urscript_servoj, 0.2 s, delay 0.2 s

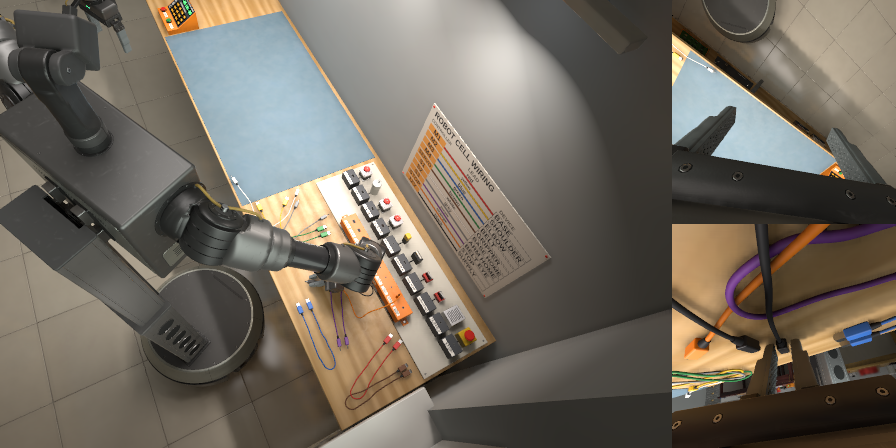R joints 46 46 -101 57 -58 36 -30, 297 -383 18, -42 56 -72, -80 -60 0, 18. L joints -15 128 20 129 -67 29 146, 368 436 512, 0 0 -100, 0 100 0, 110. Torso joints 925. Base. Camera -103 -584 1360, 42 18 -89, 59 -80 11
servoj([0.7980, 0.7966, -1.7690, 0.9940, -1.0113, 0.6261, -0.5288]) # right
rq_move(214) # right
servoj([-0.2596, 2.2268, 0.3562, 2.2438, -1.1648, 0.4975, 2.5554]) # left
rq_move(0) # left
set_torso([0.925])
set_base([0.000, 0.000, 0.0000])

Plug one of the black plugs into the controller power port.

rq_move(255) # right
set_base([0.000, 0.000, -0.0002])
